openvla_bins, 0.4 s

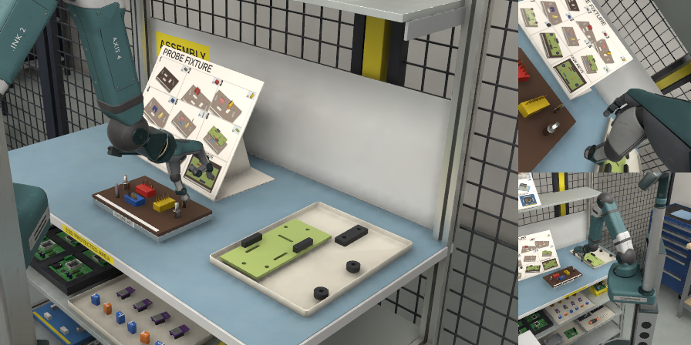R -129 25 1452, 27 81 52, 57 -57 59, 43, tips 15 7 124, 15 86 125, 7 43 74. Base. Camera 1608, 1 -91 -42

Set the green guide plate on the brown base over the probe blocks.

193 153 98 89 135 162 113 128 128 128 128 128 128 128 128 128 128 128 128
